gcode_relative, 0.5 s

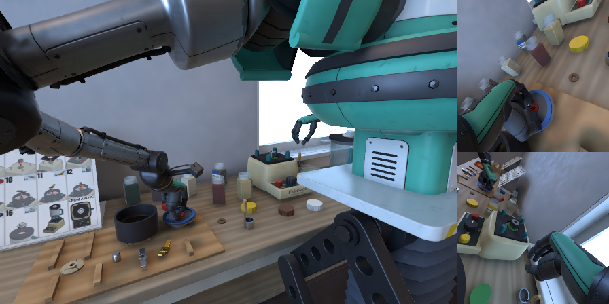R 539 -271 150, 12 24 -96, 42 87 26, 10, tips 15 35 124, 21 59 125, 4 60 125, -12 60 122, -27 62 109. L 372 291 18, 0 0 -100, -87 50 0, 8, tips 18 -30 107, 19 -62 108, 7 -45 65, -10 -42 57, -22 -41 52. Base. Camera -214 372 343, 90 -36 -24, -38 -92 -3

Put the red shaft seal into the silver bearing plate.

T1 G91 G1 X0.0 Y0.0 Z0.0 A0.0 B0.0 C0.0 S9.8
T2 G91 G1 X0.0 Y0.0 Z0.0 A0.0 B0.0 C0.0 S14.0
T2 M100 (thumb) 0.2 5.9 1.6
T2 M100 (index) -0.9 -8.5 2.7
